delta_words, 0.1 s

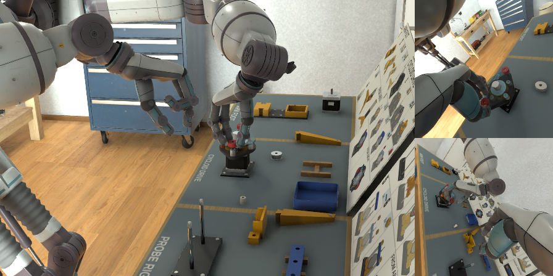R -78 437 1178, 29 95 -14, 86 -19 48, 10, tips 21 36 153, 24 79 155, 9 55 93. L 42 577 1427, -1 100 -2, 72 0 -69, 27, tips 21 -34 153, 34 -82 155, 9 -82 154. Base. Camera 691, -1 37 93, 100 4 0

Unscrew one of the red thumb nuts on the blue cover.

R up 1 away 1 tipaway 0 open 1t500500500i500500500m500500500 L down 2 tipaway 1 cw 10 tipright 1 close 9t500495500i500505500m500505500
